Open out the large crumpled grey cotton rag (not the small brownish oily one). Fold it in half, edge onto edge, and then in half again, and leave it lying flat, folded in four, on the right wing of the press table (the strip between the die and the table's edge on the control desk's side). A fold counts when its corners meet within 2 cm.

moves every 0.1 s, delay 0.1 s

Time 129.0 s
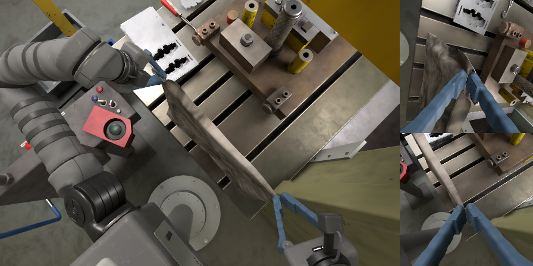C579 R545632238491584554595490531001e593593132 L474651317531591529557458571002e385637311

hold
hold
hold
hold
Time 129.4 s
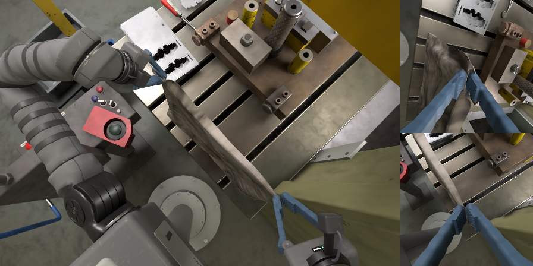C579 R545632238491584554595490531001e593593132 L474651317531591529557458571002e385637311

hold
hold
hold
hold
hold
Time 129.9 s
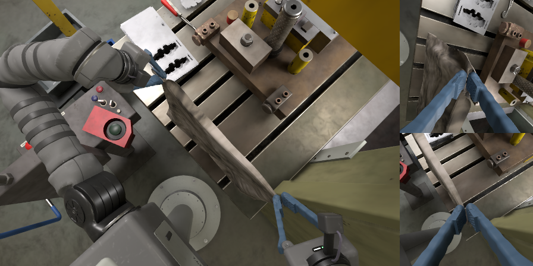C579 R545632238491584554595490531001e593593132 L474651317531591529557458571002e385637311

hold
hold
hold
hold
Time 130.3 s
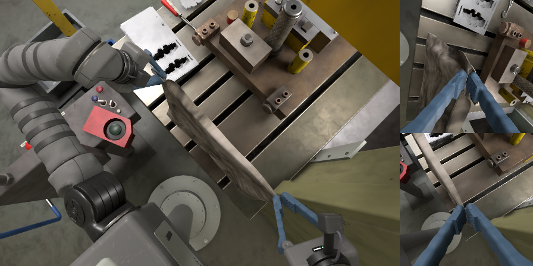C579 R545632238491584554595490531001e593593132 L474651317531591529557458571002e385637311

hold
hold
hold
hold
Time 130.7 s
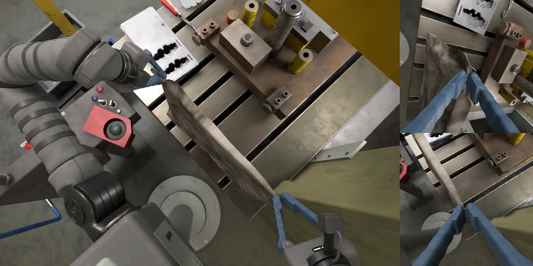C579 R545632238491584554595490531001e593593132 L474651317531591529557458571002e385637311

hold
hold
hold
hold
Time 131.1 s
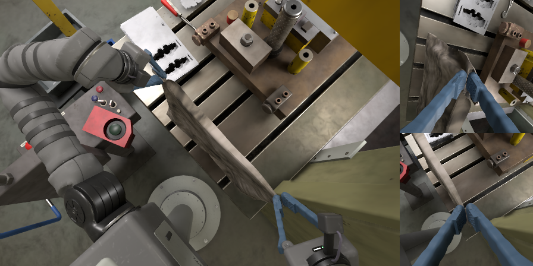C579 R545632238491584554595490531001e593593132 L474651317531591529557458571002e385637311

hold
hold
hold
hold
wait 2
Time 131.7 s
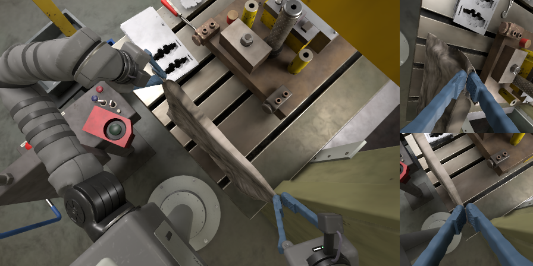C579 R545632238491584554595490531001e593593132 L474651317531591529557458571002e385637311

hold
hold
hold
hold
